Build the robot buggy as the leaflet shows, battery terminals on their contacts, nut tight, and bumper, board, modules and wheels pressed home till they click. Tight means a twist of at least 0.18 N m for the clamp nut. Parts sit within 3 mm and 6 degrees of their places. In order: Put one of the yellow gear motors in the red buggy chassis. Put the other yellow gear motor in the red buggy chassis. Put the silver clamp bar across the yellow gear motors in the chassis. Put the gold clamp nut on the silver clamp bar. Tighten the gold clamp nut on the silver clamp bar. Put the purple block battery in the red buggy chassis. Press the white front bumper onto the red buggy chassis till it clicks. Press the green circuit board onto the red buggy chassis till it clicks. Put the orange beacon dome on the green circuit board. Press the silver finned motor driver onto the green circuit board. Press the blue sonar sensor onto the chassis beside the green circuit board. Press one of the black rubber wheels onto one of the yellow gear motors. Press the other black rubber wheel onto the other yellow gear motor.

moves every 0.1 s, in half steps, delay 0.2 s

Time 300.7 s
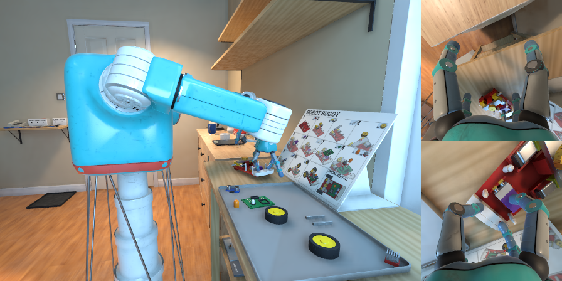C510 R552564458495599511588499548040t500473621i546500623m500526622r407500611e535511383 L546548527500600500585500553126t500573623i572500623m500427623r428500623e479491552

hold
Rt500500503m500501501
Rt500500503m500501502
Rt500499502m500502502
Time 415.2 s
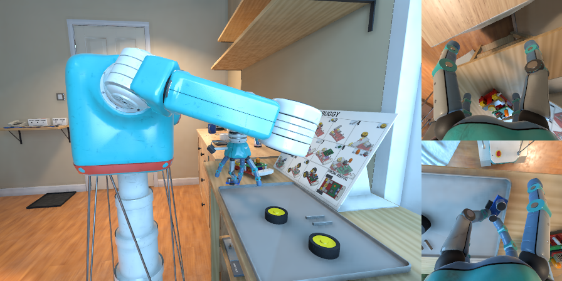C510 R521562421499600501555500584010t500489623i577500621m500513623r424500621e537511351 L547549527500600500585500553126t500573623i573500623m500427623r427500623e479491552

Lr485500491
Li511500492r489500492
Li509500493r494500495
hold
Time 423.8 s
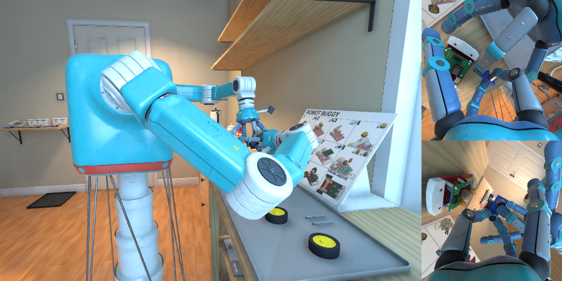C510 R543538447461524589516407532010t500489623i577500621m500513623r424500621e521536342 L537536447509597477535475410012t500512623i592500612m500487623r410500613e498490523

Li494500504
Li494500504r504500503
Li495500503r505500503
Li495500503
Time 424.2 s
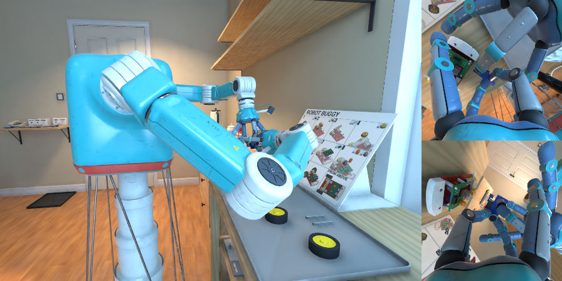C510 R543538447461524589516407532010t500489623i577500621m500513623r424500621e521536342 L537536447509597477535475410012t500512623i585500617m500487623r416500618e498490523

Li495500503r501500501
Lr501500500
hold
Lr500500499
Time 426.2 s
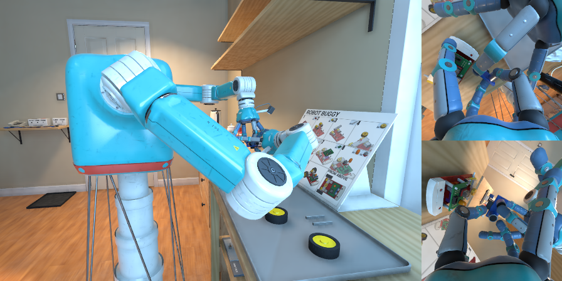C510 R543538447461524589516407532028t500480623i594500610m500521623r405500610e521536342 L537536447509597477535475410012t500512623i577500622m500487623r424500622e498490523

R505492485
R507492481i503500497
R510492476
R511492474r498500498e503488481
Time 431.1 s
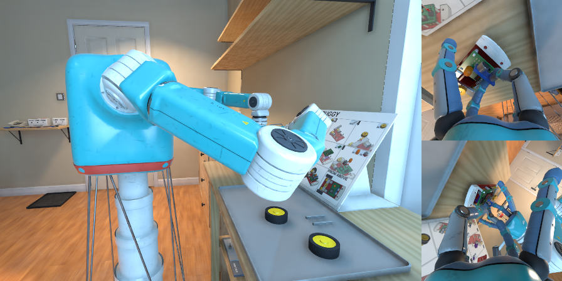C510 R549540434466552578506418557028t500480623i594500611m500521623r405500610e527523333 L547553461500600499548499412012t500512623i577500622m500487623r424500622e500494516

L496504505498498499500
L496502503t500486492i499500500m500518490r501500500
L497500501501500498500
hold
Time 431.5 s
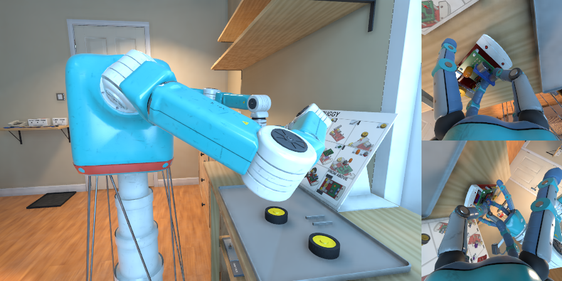C510 R549540434466552578506418557028t500480623i594500611m500521623r405500610e527523333 L547555461500600499549499413012t500512623i576500622m500487623r424500622e500495517

hold
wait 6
L499498497
hold
hold
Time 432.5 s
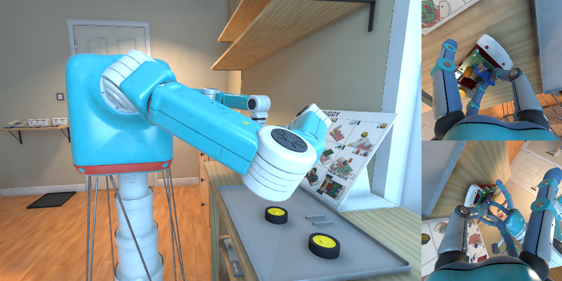C510 R549540434466552578506418557028t500480623i594500611m500521623r405500610e527523333 L547555461501600499548499413012t500512623i575500622m500487623r425500622e500495517

L498498499
L498500499
hold
L498500499
L498500499
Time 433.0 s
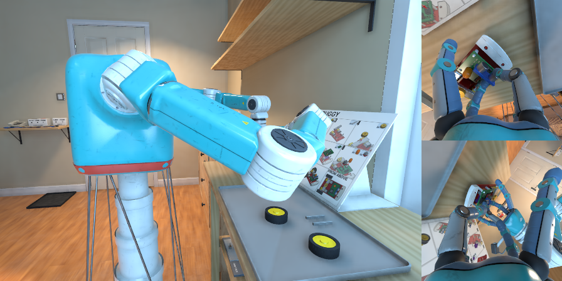C510 R549540434466552578506418557028t500480623i594500611m500521623r405500610e527523333 L547555461501600499548499413012t500512623i575500622m500487623r425500622e500495516

L497500501
L497500501
L498500499
hold
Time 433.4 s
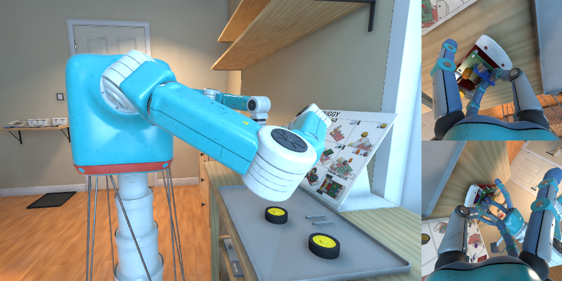C510 R549540434466552578506418557028t500480623i594500611m500521623r405500610e527523333 L547556461501600499548499413012t500512623i575500622m500487623r425500622e500495516

L500498500
hold
L498498499
hold
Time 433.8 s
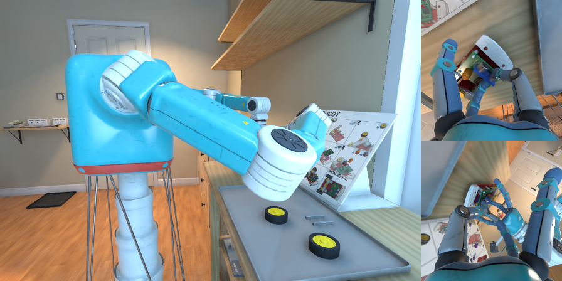C510 R549540434466552578506418557028t500480623i594500611m500521623r405500610e527523333 L547556461501600499548499413012t500512623i575500622m500487623r425500622e500495516

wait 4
Lt500480487i501500500m500526482r499500500
L497498501t500477484m500531478
L497500501m500531477
Li499500500r501500500
L498500499
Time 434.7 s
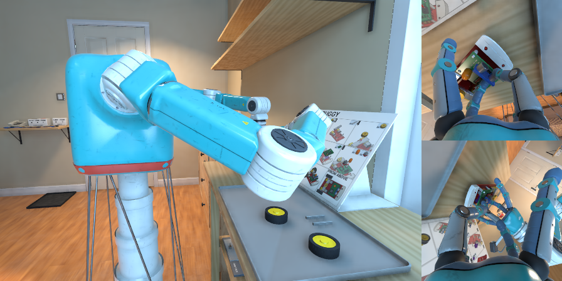C510 R549540434466552578506418557028t500480623i594500611m500521623r405500610e527523333 L547557461501600499548499413011t500511622i577500622m500487623r423500622e500496516

L498502499
hold
L500502500
hold
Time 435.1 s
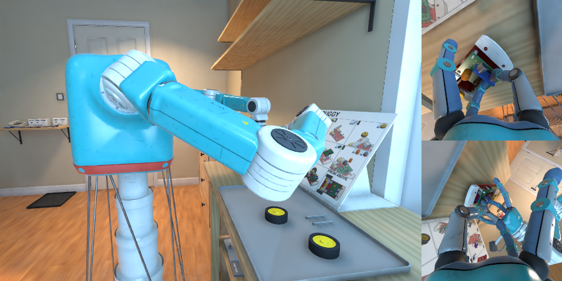C510 R549540434466552578506418557028t500480623i594500611m500521623r405500610e527523333 L547557461501600499548499413011t500511622i575500622m500487623r425500622e500496516

L497502501
L497504501
hold
L497506501
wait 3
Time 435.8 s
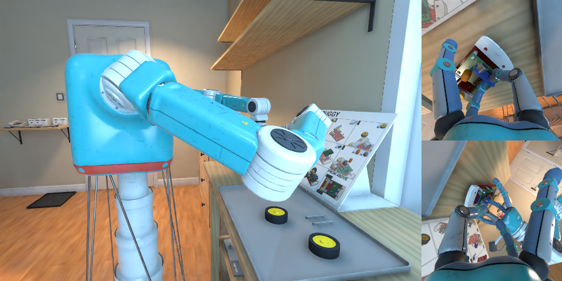C510 R549540434466552578506418557028t500480623i594500611m500521623r405500610e526523333 L547557461501600499548499412010t500511622i575500622m500487622r425500622e500496516

hold
hold
hold
hold
L497506501
L497508501
L497510501
hold
L497510501
L497512501
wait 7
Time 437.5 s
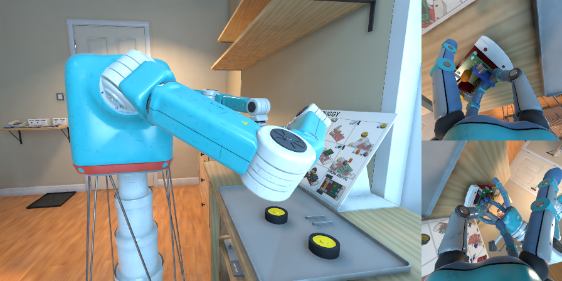C510 R549540434466552578506418557028t500480623i594500611m500521623r405500610e526523333 L547557461501600499548499412010t500511622i575500622m500487622r425500622e500496516

hold
L497510501
L497508501
hold
L499504502
hold
L497502501
L497500501
L497498501
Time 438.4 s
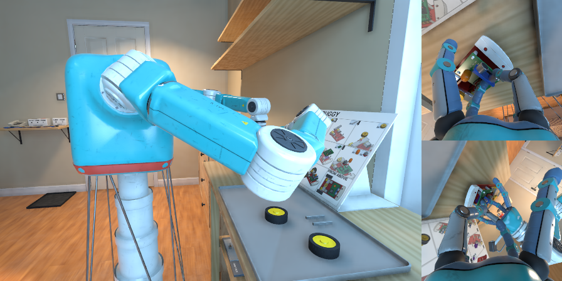C510 R549540434466552578506418557028t500480623i594500611m500521623r405500610e527523333 L547557461501600499548499412010t500511622i575500622m500487622r425500622e500496516

L498496499
hold
L498494499
hold
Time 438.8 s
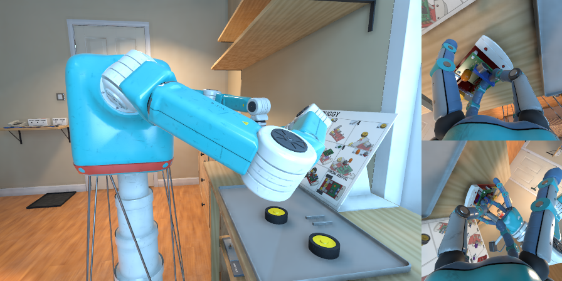C510 R549540434466552578506418557028t500480623i594500611m500521623r405500610e527523333 L547557461501600499548499413010t500511622i575500622m500487623r425500622e500496516

L498492499m500532476
hold
hold
hold
hold
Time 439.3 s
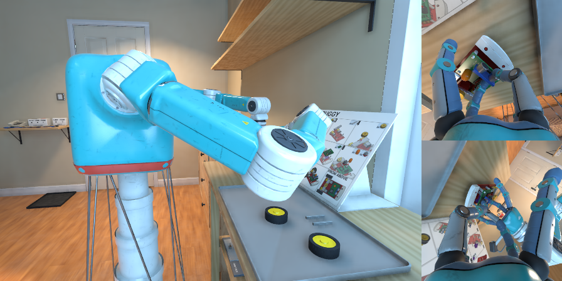C510 R549540434466552578506418557028t500480623i594500611m500521623r405500610e527523333 L547557461501600499548499413011t500511622i575500622m500487623r425500622e500496516

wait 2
L498498499
L498500499
L497502501
L499502502
hold
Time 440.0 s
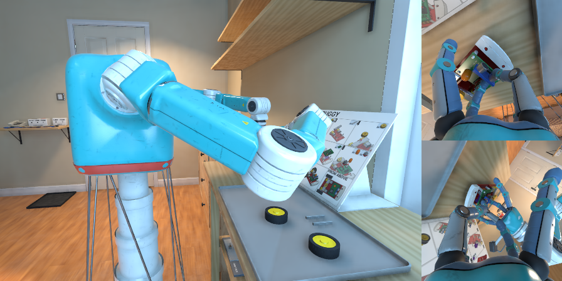C510 R549540434466552578506418557028t500480623i594500611m500521623r405500610e527523333 L547557461501600499548499412011t500511622i575500622m500487623r425500622e500496516

hold
L497500501t500483489m500526483
Lt500494497m500510496
Lt500501500m500499500
L498500499t500502500m500498500
Lt500503500m500497500
Lm500497500
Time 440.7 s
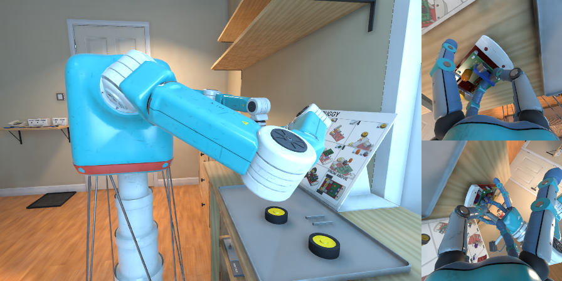C510 R549540434466552578506418557028t500480623i594500611m500521623r405500610e526523333 L547557461501600499548499413014t500513623i575500622m500485623r425500622e500496516

Lt500503500i501500499r499500499
Lt500501500m500497500
hold
Li501500500r499500500
Lm500497501
hold
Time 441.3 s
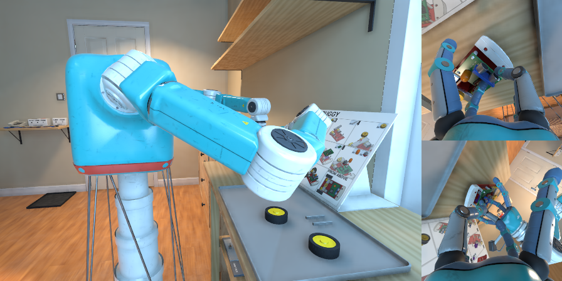C510 R549540434466552578506418557028t500480623i594500611m500521623r405500610e527523333 L547557461501600499548499413019t500516623i577500621m500483622r423500621e500496516

hold
Lm500497501
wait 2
R496498494496502500500 L500494500
R496500485493506501500 L500488500m500497501
R495500478488510501500 L498484499
R493500472484512501500 L498482499t500501500i509500495m500501500r491500495
R494500466482516500500 L498478499t500502500i514500492r488500493
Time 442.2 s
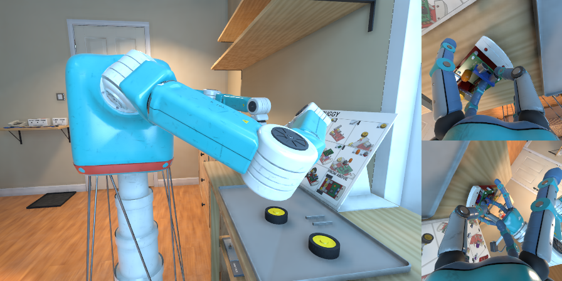C510 R549541432468555577508421560028t500480623i594500611m500521623r405500610e526521330 L547556461501600499548499413022t500516623i577500621m500481623r423500621e500495516

R494502462481518502500 L498474499i514500492
R492504461479516501500 L496474498i512500492r490500493
R492506463479516501500 L497476501i507500494r492500495
R492506463479516501500 L496480509500502500500i504500496r494500496
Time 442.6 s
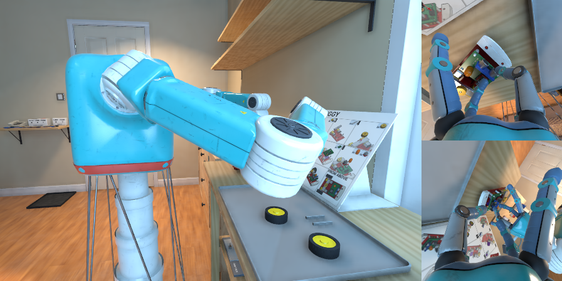C510 R548542424477565572517430569028t500480623i594500611m500521623r405500610e524516323 L547552461501600499548499413022t500517623i590500614m500482623r413500615e500493516

R492504463479516501500 L491482513500506500500i503500498r495500496
R493504463478518500500 L489484517500506500500
R493504463478518500500 L490486520500506500500r498500498
R493504463479516501500 L490490520500506500500
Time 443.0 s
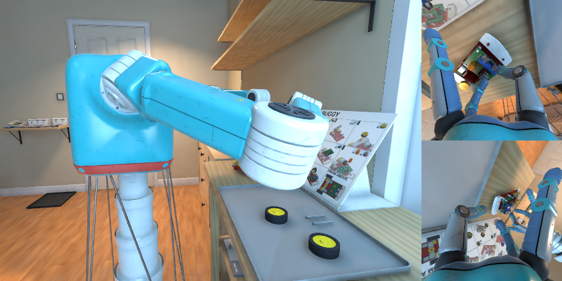C510 R546544416485576563527442577028t500480623i594500611m500521623r405500610e523510317 L546548463501600499546499411022t500518623i594500611m500482623r406500610e499491520

R494502462479516501500 L489496519499508502500
R494502462479516501500 L490498520499508502500
R495504464479516501500 L490498520502506501500
R495508464479516501500 L489498522502506501500
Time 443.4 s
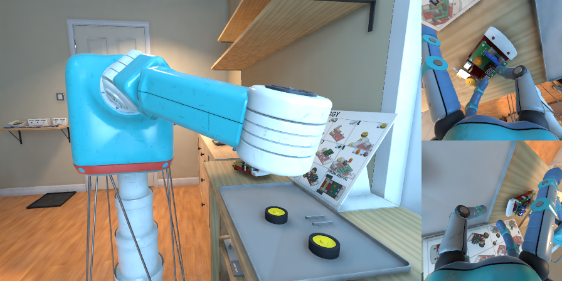C510 R545546407491585551538455581028t500480623i594500610m500521623r405500610e521505313 L544547467500600499541499409022t500518623i596500609m500482623r404500609e498490524

R493510463479518501500 L489500522500506500500
R493512463479518501500 L488500521500506500500
R493512463478516500500 L488498521500508500500
R495512464479516501500e500482496 L489498519500508500500
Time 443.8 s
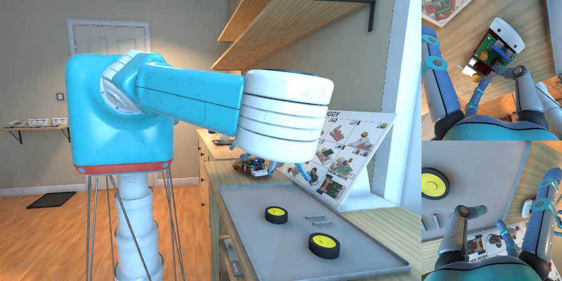C510 R544549399496592538549468581028t500480623i594500610m500521623r405500610e520501311 L542548472500600499537499407022t500518623i596500609m500482623r404500609e496491529

R495514464479516501500 L488498521500506500500
R493514463479516501500 L488498521500506500500
R493514465479518501500 L488498521500506500500
R493514465478518500500 L489500522502506501500
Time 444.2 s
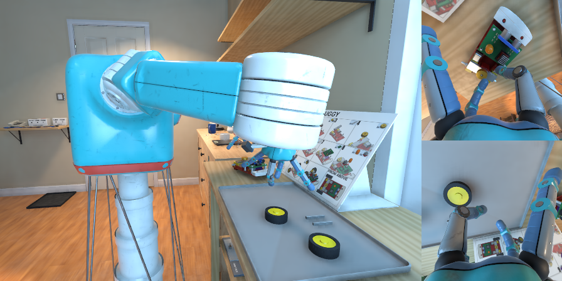C510 R543553391499597523560482578028t500480623i594500610m500521623r405500610e520499310 L540548477500600499532499405022t500518623i596500609m500482623r404500609e493491533

R494512466479516501500 L490500520502506501500
R495510469481514502500 L491498518500506500500
R496508471484512501500 L493496514500506500500
R494506479489508499500 L496496509
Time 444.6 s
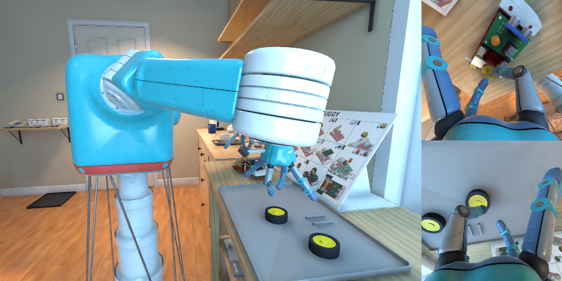C510 R542556383500600508570494572028t500480623i594500610m500521623r405500610e520498310 L538549481500600500527500404022t500518623i596500609m500482623r404500609e491491537

R497502488494506499500 L495496506500502500500
R499500493 L496496503
hold
hold
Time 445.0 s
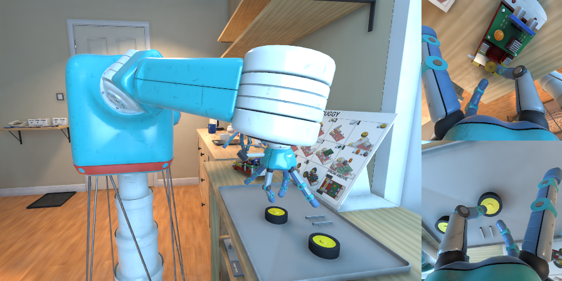C510 R542558379500600501574499568028t500480623i594500610m500521623r405500610e520498310 L537549484500600500525500403022t500518623i596500609m500482623r404500609e490491539

R498496499
Lt500501501
Lt500508504i497500503m500492503r503500503
Lt500525506i490500508m500475506r510500508
Lt500542503i482500512m500457503r518500512
Lt500544497i479500512m500453497r521500512
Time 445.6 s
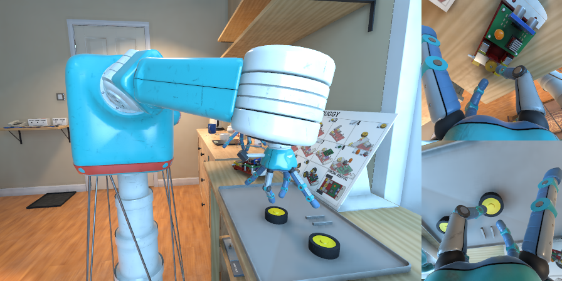C510 R542558378500600501574500568028t500480623i594500610m500521623r405500610e520498310 L537549484500600500525500403030t500522625i595500609m500479624r405500609e490491538

Lt500534494m500465494
Li491500504
hold
Lm500497499
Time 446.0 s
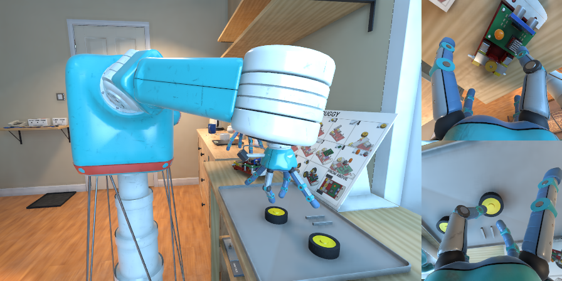C510 R542558378500600501574500568028t500480623i594500610m500521623r405500610e520498310 L537549483500600500525500403123t500569624i575500622m500432625r425500622e490491538

hold
Rt500497501i502500498m500503501r499500499
Rt500485504i497500502m500515504r504500503 Lt500499500
Rt500468505i488500508m500534505r513500509
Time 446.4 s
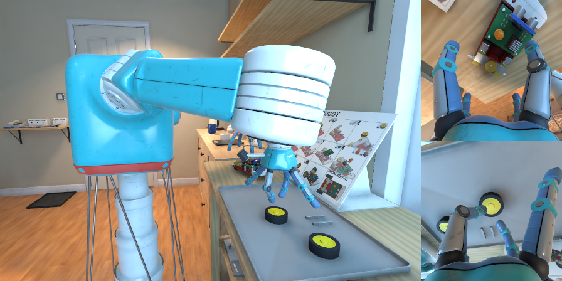C510 R542558378500600501574500568028t500480623i594500610m500521623r405500610e520498310 L537549483500600500525500403126t500574623i573500623m500427623r427500623e490491538

Rt500458501i482500511m500544500r519500511
Rt500463497i484500509m500540497r517500509
Ri490500504m500525495r510500504
Rt500488496i497500500r503500500
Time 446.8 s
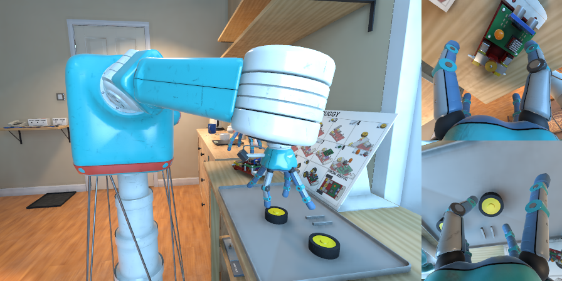C510 R542558378500600501574500568096t500445628i579500621m500554628r421500621e520498310 L537549483500600500525500403126t500572623i573500623m500427623r427500623e490491538

Rt500495498i501500498r498500498
Ri503500497r497500497
Ri504500497r496500497
Rt500503500i500500497m500497499r500500497 Lt500496500i496500500m500504500r505500500
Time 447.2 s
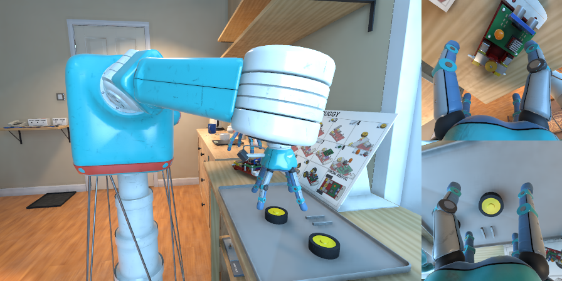C510 R542558378500600501574500568126t500428623i569500626m500572624r431500626e520498310 L537549483500600500525500403126t500572623i573500623m500427623r427500623e490491538

R498498499t500513500i491500498m500489500r509500498 L497498501t500487500i488500500m500512500r513500500
R498502499m500489500 L497500501i488500500m500512500r513500500
R498506499t500511499i490500499m500489499r510500499 L497504501t500489500i489500500m500511500r512500500
R498508499t500507500i490500500m500490500r510500500 L497506501t500494500i489500500m500511500r512500500
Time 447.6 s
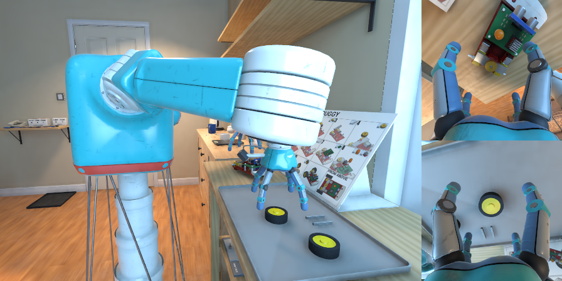C510 R542558378500600501574499568117t500435623i565500624m500566624r435500624e520498309 L537549484500600500525500403117t500565623i565500623m500435623r435500623e490491539

R498508499t500505500i489500500m500489500r511500500 L497506501t500495500i488500500m500512500r513500500
R498508499t500505500i488500500m500488500r512500500 L497506501t500496500i488500500m500512500r512500500
R498508499t500505500i489500500m500489500r511500500 L497504501t500495500i489500500m500512500r512500500
R498508499t500506500i496500500m500496500r504500500 L497504501500498500500t500494500i488500500m500512500r512500500
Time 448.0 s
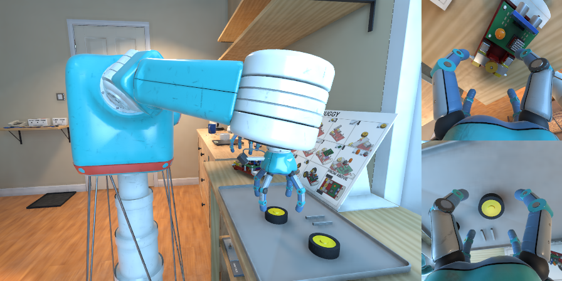C510 R542561378500600501574500568095t500444623i553500623m500553623r447500623e519500310 L537551484500600500525500403094t500556623i552500623m500448623r449500623e490492539

R500506500t500507500i495500500m500495500r505500500 Lt500492500i488500500m500512500r512500500
R500502500t500508500 L500500500t500491500i488500500m500512500r512500500
Rt500503500i489500499m500489499r511500499 Lt500490500i488500500m500512500r512500500
Rt500499500i498500500m500498500r502500500 Lt500489500i489500500m500511500r505500500
